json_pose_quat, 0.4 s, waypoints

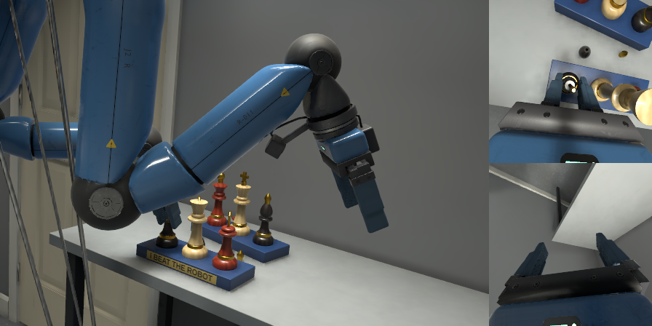R 375 -358 281, 41 -20 -89, 49 87 3, 94. L 350 187 92, 43 19 -88, 41 -91 0, 31. Base. Camera -178 -814 467, 58 79 -19, 81 -57 10
{"right": {"position": [0.375, -0.358, 0.281], "rotation": [0.232, 0.250, 0.939, -0.045], "gripper": 0.094}, "left": {"position": [0.350, 0.187, 0.092], "rotation": [0.050, -0.949, -0.203, -0.235], "gripper": 0.031}, "base": [0.000, 0.000, 0.000]}

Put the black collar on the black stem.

{"left": {"position": [0.355, 0.199, 0.178]}}
